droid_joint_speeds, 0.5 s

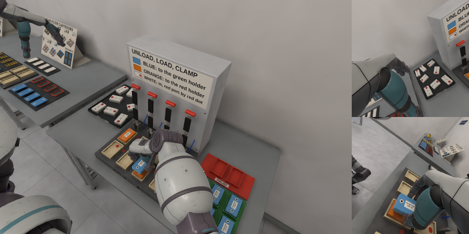R joints 1 108 44 128 132 -58 -49, 525 -232 79, 1 1 -100, 3 100 1, 45, tips 21 25 153, 30 90 155, 6 92 154. L joints 155 57 -57 112 95 -115 55, 556 271 441, 0 0 -100, -100 0 0, 119, tips 21 14 152, 30 -130 154, 6 -130 154. Torso joints 255. Base. Camera 224 -557 795, 62 35 -70, 54 -84 6

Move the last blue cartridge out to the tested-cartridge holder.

[0.18, -0.51, -0.08, -0.26, -0.13, -0.61, -0.31, 0.74, 0.000, 0.000, 0.000, 0.000, 0.000, 0.000, 0.000, 0.000, 0.000, 0.00, 0.00, 0.00, 0.00, 0.00, 0.00, 0.00, 0.00, 0.000, 0.000, 0.000, 0.000, 0.000, 0.000, 0.000, 0.000, 0.000, 0.000, 0.000, 0.000, 0.000]
